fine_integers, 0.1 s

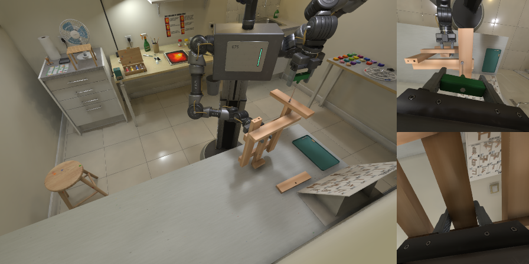R 481 116 251, 83 56 2, -56 83 0, 48. L 420 187 557, -1 1 -100, -36 93 1, 75. Base. Camera 1135 -186 975, -69 -6 -73, -7 100 -2
48082,11590,25121,-4573,15061,4653,4766,41971,18734,55747,5666,-30840,-177,7492,0,0,0

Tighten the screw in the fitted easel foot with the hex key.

48027,11539,24631,-4652,15173,4635,3776,42018,18638,55961,10144,-29612,-153,6497,-6,0,4
